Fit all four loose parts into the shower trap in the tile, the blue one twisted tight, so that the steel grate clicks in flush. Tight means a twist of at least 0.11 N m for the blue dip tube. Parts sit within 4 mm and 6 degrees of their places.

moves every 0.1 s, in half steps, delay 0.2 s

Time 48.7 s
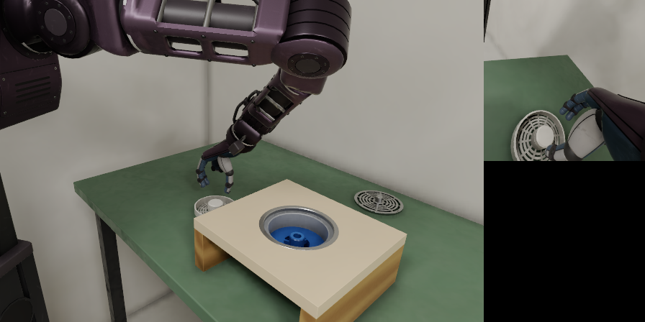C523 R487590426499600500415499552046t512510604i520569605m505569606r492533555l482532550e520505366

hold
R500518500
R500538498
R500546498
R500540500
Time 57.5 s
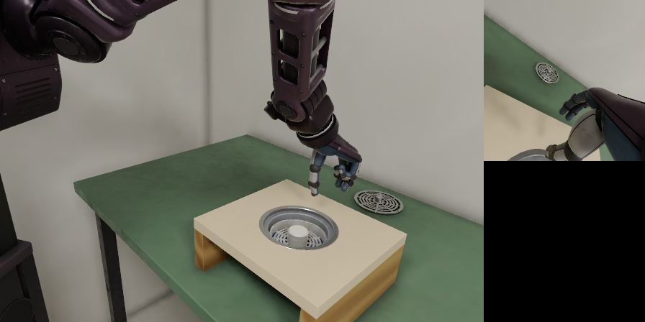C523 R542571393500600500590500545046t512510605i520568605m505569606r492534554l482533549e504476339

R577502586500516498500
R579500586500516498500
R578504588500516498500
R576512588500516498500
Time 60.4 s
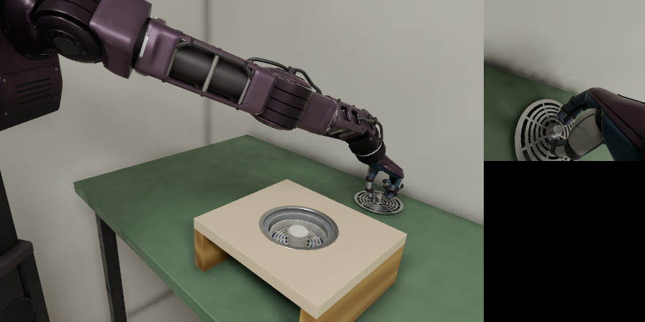C523 R585601440500600501599500516031t513517605i520561606m505560606r492534555l482533550e515532394

Rm500501500r500500501
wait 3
R496498497
R496496497
R496496497
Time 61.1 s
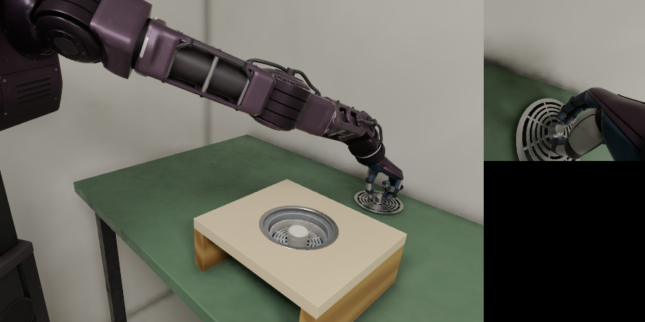C523 R585601441500600501599500516028t512519605i520559606m505560605r492534556l482533550e514533394

hold
hold
R496502499
R496506501
hold
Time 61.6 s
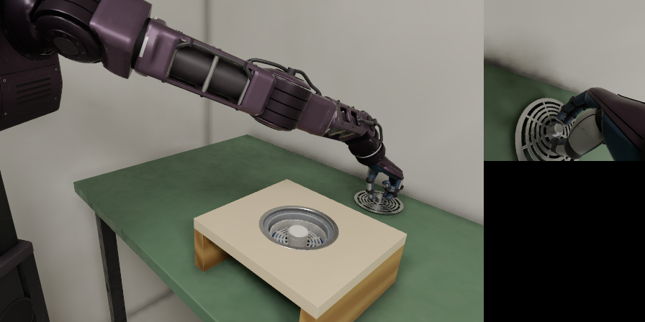C523 R585601440500600501599500516028t512519605i520559606m505560605r492534556l482533550e514533394

R496500499
hold
hold
hold
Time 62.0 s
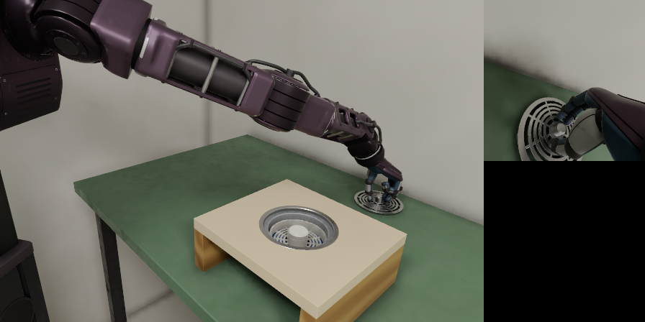C523 R585602441500600501599500516028t512519605i520559606m505560605r492534556l482533550e514533395

Rt500506500i500494500m500496500
hold
Rt500506500i500494500m500496500
Rt500505500i500494500m500496500
Rt500505500i500494500m500496500
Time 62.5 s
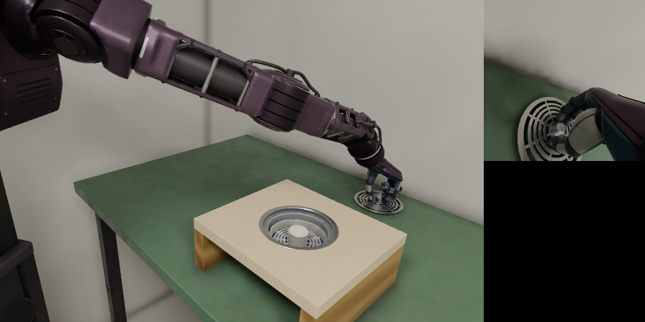C523 R585602440500600501599500516021t513522605i520555606m505557605r492534556l482533550e514533394

Rt500505500i500494500m500496500
Rt500505499i500499499m500495500
Rt500500499m500496500
hold
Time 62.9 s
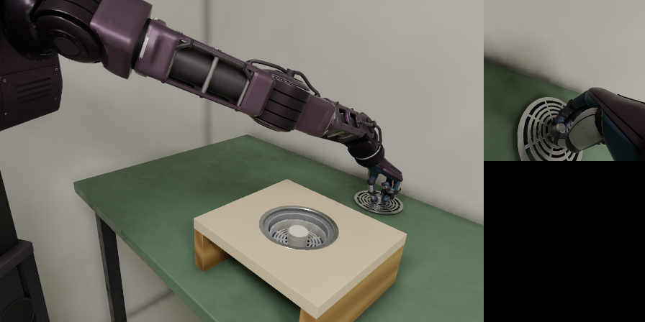C523 R585602440500600501599500516012t513527605i521550606m505553605r492534556l482533550e514533394

R498496500t501508498i499493499m500498499r500500499
Rt501515496i498490498m500496498r500500497l500500498
R498494500t501516496l501500498
Rm500496497
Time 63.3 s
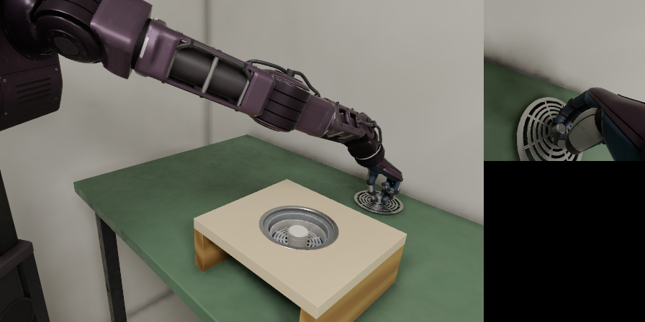C523 R585602440500600501599500516011t513527604i520550605m505550605r492534556l482533550e514533394

R498492500m500495497r500500498l501501498
R498478498t502513495r500500498
R496454497500498500500i498491497r500500498l500500498
R491430491500496500500t503514495r500500498l500500498
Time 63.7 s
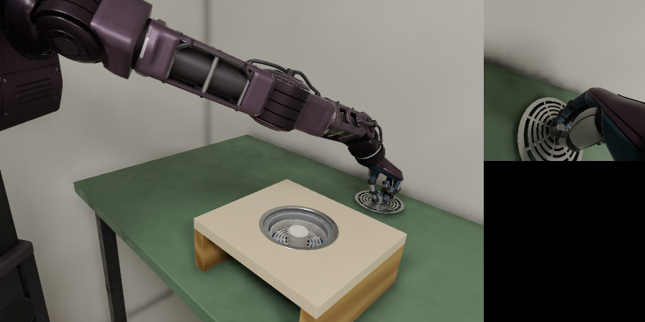C523 R585601440500600501599500516008t512529605i520549606m505551605r492534553l483533548e514533394

R481410479500494500500t503515495i498490496m500493497r500500498
R467404461500492500500t503517494r500500498l500500498
R449412444500490500500t503518494i498489496m500492497r500500498
R435426432500488500500t503518493r500501498l500501498
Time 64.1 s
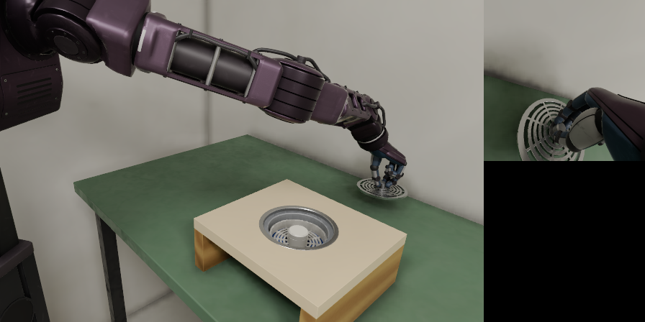C523 R584589439500600501598499518008t512530604i520549606m505551605r492534550l482534545e518525384

R428444425500486502500
R425456420500486502500m499492496e483374433
R419466418500486502500
R416474413500486502500m499491496r499501499l500501500
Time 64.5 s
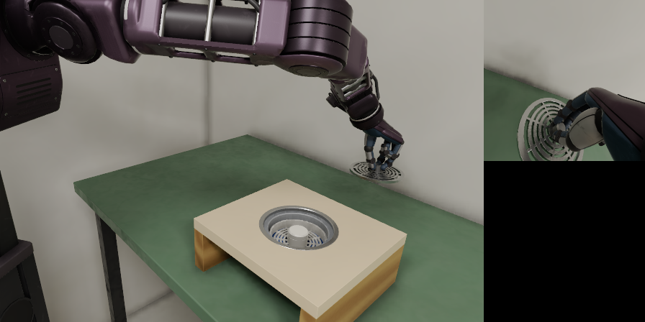C523 R573574426502600501597498526007t512530604i521549606m505551605r492534548l482534543e520502365

R412486411499486504500
R414494411499486504500
R414498407500486502500
R414500407500488502500
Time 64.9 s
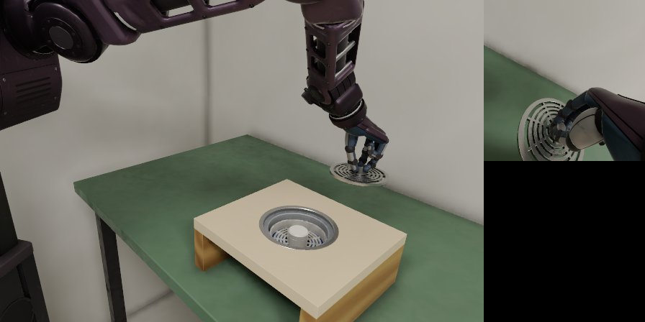C523 R557569409502600501594498535007t512530604i521549606m504551605r491535547l482535543e513481353

R414500409500488502500
R417502415498490502500t504517494i496489496r500501499
R424502424500490502500
R436510438500492502500
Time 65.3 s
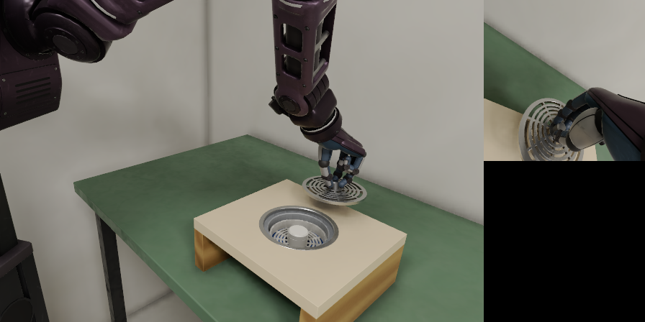C523 R540569390501600501590498543007t512531604i521549606m504551605r491535547l482535543e503474339

R450522452
R468524471
R485512490498498502500
hold
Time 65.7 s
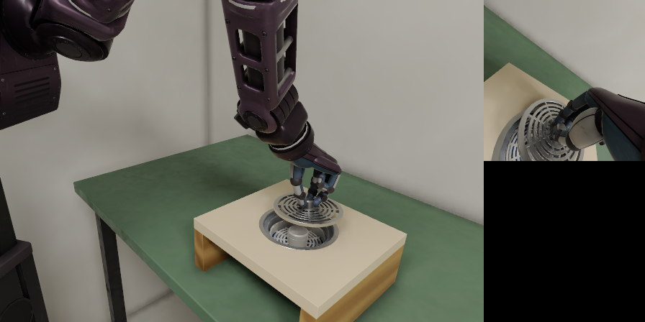C523 R527571377501600501588499548007t513530604i520550606m504550605r491536547l482535543e492475326

hold
hold
hold
Rt502517493i498487495m501492496
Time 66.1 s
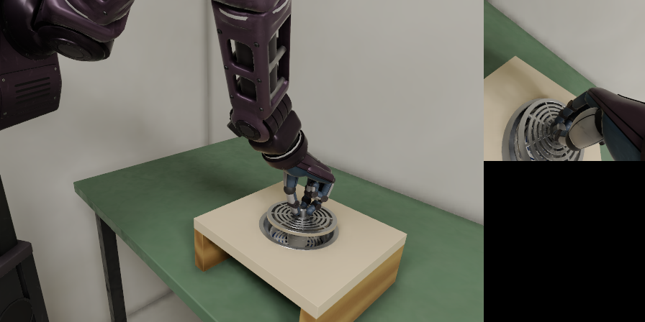C523 R525573375500600500587500549007t513530605i520550606m504550605r491536547l482535543e491476325

R499500504
hold
R499500504
hold
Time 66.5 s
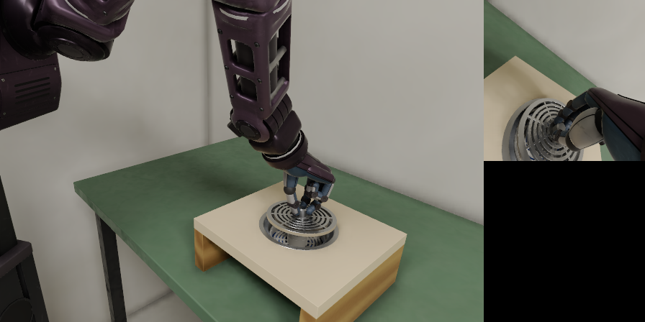C523 R525573376500600500587500549007t513530604i521549606m505551605r491536547l482535543e491476325

hold
R494502499
R491506495498500502500t502516494i497489496m500492496
R492508497
R496508499t502515495i497490496
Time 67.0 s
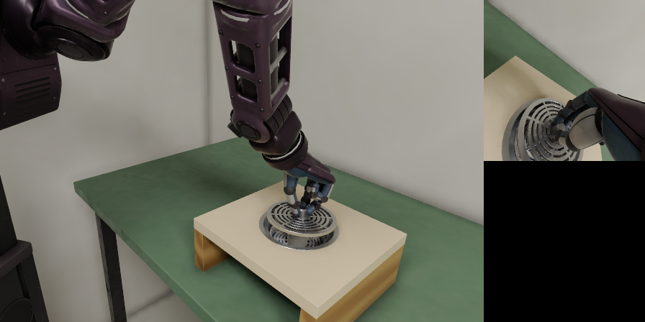C523 R525573375500600500587500549007t513530604i521549606m505551605r491536547l482535543e491476325

R499510504m499493497
R501512504t502514495
R503512507
R501512508
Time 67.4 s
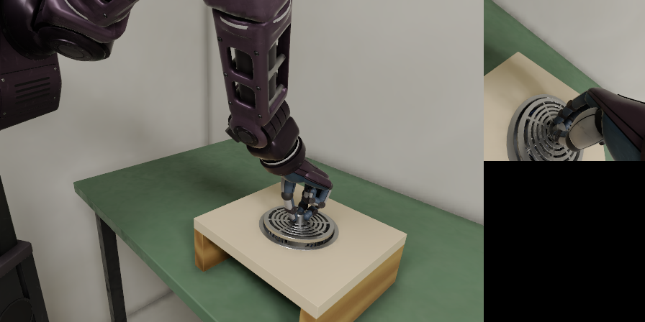C523 R524576375499600500587501549007t512530605i521549606m505551605r491536547l482535543e492477325

R499512506
R499510504
R500508502
R500506502
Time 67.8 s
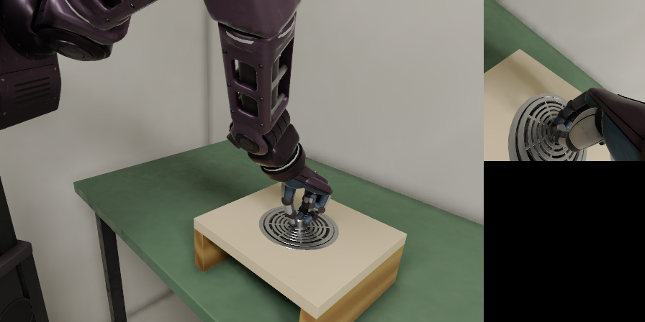C523 R525578376499600500587501549007t512529605i520548606m504550605r491536547l482535543e494480325

R502500502
R502496500
hold
hold
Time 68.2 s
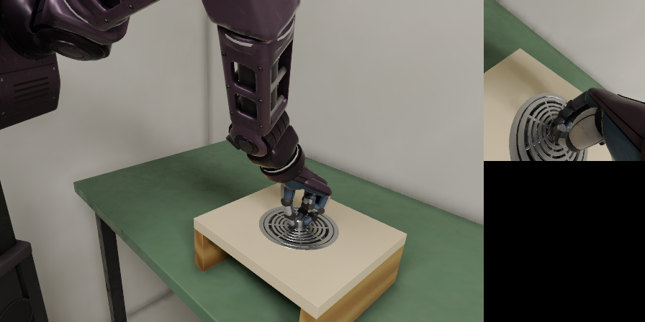C523 R525578376499600500587501549007t512529605i520548605m504549604r491536547l482535543e494481325

R500496502t501512496i499494498m500497498
Rt500504499i500498499m500499499
R502494502t500499500i500501500m500501500
R500490502t500497500i500503500m500503500
R497476504500500498500t500496500i500505500m500505500
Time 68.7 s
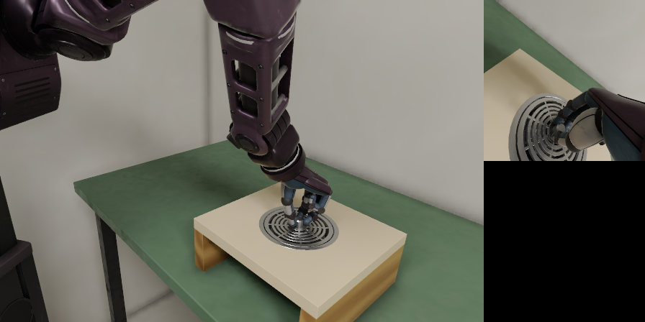C523 R525578375499600500587501549009t512528605i521548605m504550604r491536547l482535543e494480325

R493458503t500485499i500518499m500517501r500499504l500498502
R489436505500500498500t500481500i499521500m501518501r500499503l500499502
R486422502500500498500t500485500i499517500r500498506l500499504
R477422503t500493500i499507500m501507500r500500503l500499502
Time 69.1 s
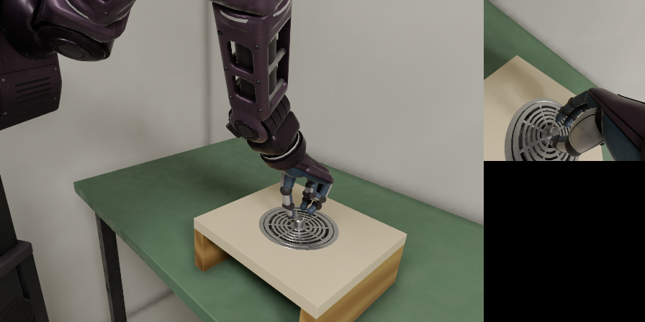C523 R524572376500600500587500549028t512519605i521559605m504560605r491536548l482534544e492476325

R473430502500500498500r500501503l501498503e453428519
R480446501r500500502l501499503e478416557
R486470500r500500502l501500503e503426577
R492492503502500502500l500500502e511460552
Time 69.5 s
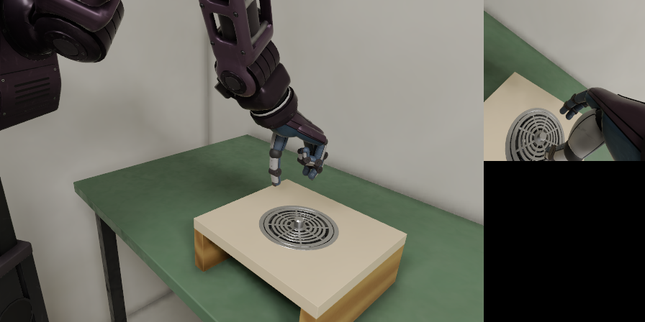C523 R520557376502600500588499548050t512508605i520570605m505570605r491535553l482533547e482461328

R495500503502500502500r500500501l500500501e506490517
Rr500499501
hold
hold
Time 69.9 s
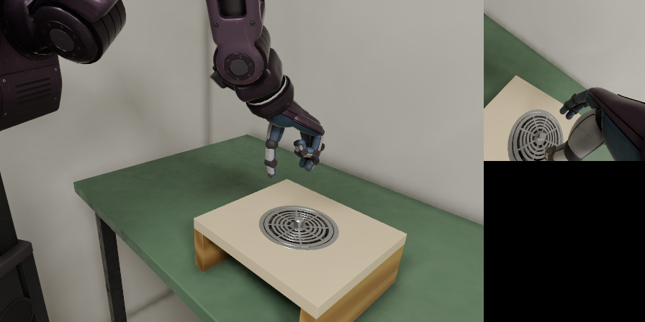C523 R519555376501600500587499549050t512508605i520570605m505571605r491535555l482533550e483451338

hold
hold
hold
hold
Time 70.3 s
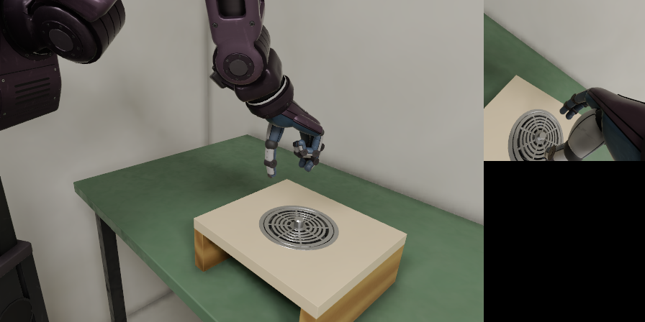C523 R519555375501600500587499549050t512508605i520570605m505571605r491534555l482533550e483451338

hold
hold
hold
hold
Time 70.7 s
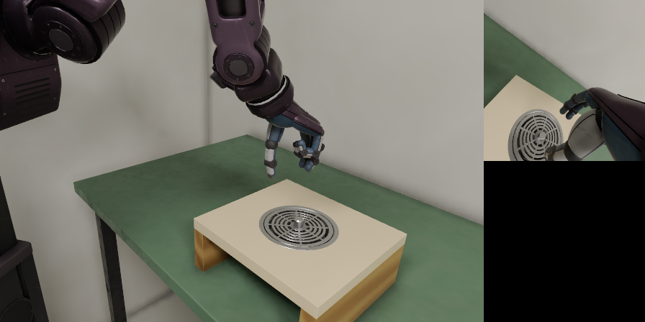C523 R519555375501600500587499549050t512508605i520570605m505571605r491534555l482533550e483451338

hold
hold
hold
hold
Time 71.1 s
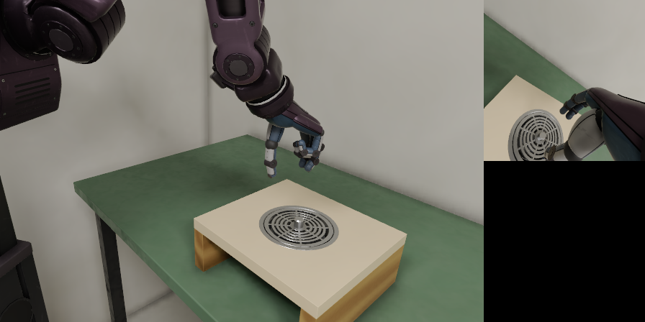C523 R519555375501600500587499549050t512508605i520570605m505571605r491534555l482533550e483451338

done
